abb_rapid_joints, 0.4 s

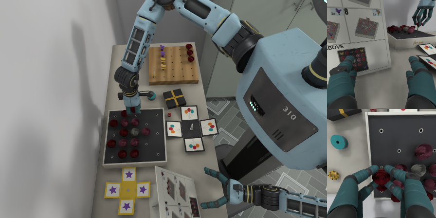R joints -55 127 18 106 -77 45 143, 422 -353 866, 0 0 -100, 34 94 0, 11, tips 19 -14 129, 19 13 130, -19 13 129, -19 -13 130. L joints -46 30 -30 116 -146 -15 -125, 275 63 815, 80 -54 -26, -56 -83 0, 112, tips 19 66 131, 19 -66 131, -19 -66 131, -19 66 131. Torso joints 735. Base. Camera 483 142 1642, -20 -49 -85, -92 39 -1
T_ROB_R: MoveAbsJ [-54.9,126.7,17.5,105.8,-77.0,44.7,143.4], vmax, fine, tool0;
T_ROB_R: g_MoveTo 10.7;
T_ROB_R: Set_thumb [19.1,-13.5,129.3];
T_ROB_R: Set_index [18.6,13.4,129.7];
T_ROB_R: Set_middle [-18.6,12.7,129.4];
T_ROB_R: Set_ring [-18.6,-13.2,130.0];
T_ROB_L: MoveAbsJ [-45.9,30.4,-30.3,116.0,-145.7,-14.7,-124.7], vmax, fine, tool0;
T_ROB_L: g_MoveTo 111.7;
T_ROB_L: Set_thumb [18.6,66.1,131.1];
T_ROB_L: Set_index [18.6,-66.1,131.0];
T_ROB_L: Set_middle [-18.6,-66.1,131.1];
T_ROB_L: Set_ring [-18.6,66.1,131.0];
Set_torso [734.9];
Set_base [0.0,0.0,0.0];

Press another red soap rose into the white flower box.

T_ROB_R: MoveAbsJ [-56.4,127.1,17.8,104.9,-77.0,43.8,143.4], vmax, fine, tool0;
T_ROB_R: g_MoveTo 0.0;
T_ROB_R: Set_thumb [18.7,-7.8,126.9];
T_ROB_R: Set_index [18.6,6.0,127.0];
T_ROB_R: Set_middle [-18.6,4.1,126.0];
T_ROB_R: Set_ring [-18.6,-6.3,127.7];
T_ROB_L: MoveAbsJ [-45.8,30.4,-30.3,116.0,-145.7,-14.6,-124.7], vmax, fine, tool0;
T_ROB_L: Set_thumb [18.6,66.1,131.0];
T_ROB_L: Set_index [18.6,-66.2,131.0];
T_ROB_L: Set_middle [-18.6,-66.2,131.0];
Set_base [0.1,0.0,0.0];
